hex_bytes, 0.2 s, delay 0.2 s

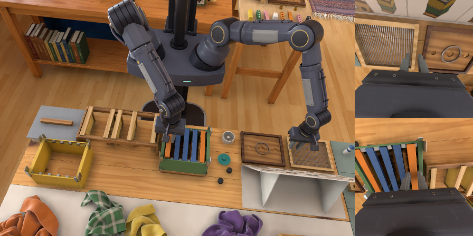R 24 967 571, 0 100 0, -100 0 9, 18. L 583 1062 607, 0 100 0, -100 0 9, 21. Camera 1122, 5 82 57, 100 -6 0

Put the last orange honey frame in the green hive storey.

8187F682981D834801EAA7F7802865800800800B7E
